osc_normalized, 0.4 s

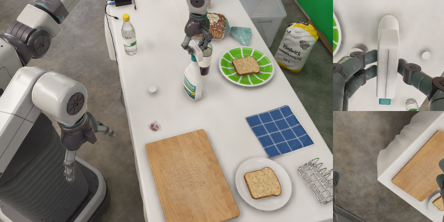R 486 65 374, 0 0 -100, 0 100 0, 126, tips 0 -75 146, 12 74 147, -12 74 147. L 475 643 255, 0 0 -100, -50 -86 0, 18, tips 0 16 144, 12 -18 146, -12 -19 146. Camera 843 -110 1046, -32 47 -82, 84 54 -2

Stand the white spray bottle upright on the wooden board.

[0.000, 0.000, 0.000, 0.000, 0.000, 0.000, -1.00, 0.000, 0.000, 0.000, 0.000, 0.000, 0.000, 0.000, 0.000, 0.000, 0.013, -0.017, 0.144, -0.003, 0.007, 0.014, 0.96, 0.000, 0.000, 0.000, 0.000, 0.000, 0.000, 0.000, 0.000, 0.000]
